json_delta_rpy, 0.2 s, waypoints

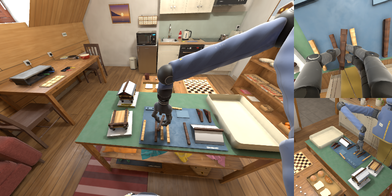R 554 -99 914, 0 -1 -100, -36 -93 1, 13, tips 0 -19 176, 15 16 178, -15 17 178. Base. Camera 141 -30 1479, 76 5 -65, 4 -100 -2

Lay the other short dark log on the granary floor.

{"arm": {"position": {"x": 13.8, "y": 45.6, "z": 7.2}, "rotation": {"roll": 0.4, "pitch": -0.4, "yaw": -9.0}, "grip": 0.00, "thumb": {"thumb_x": 0.0, "thumb_y": 11.8, "thumb_z": -4.8}, "index": {"index_x": 0.0, "index_y": -8.5, "index_z": -3.1}, "middle": {"middle_x": 0.0, "middle_y": -8.4, "middle_z": -3.2}}}
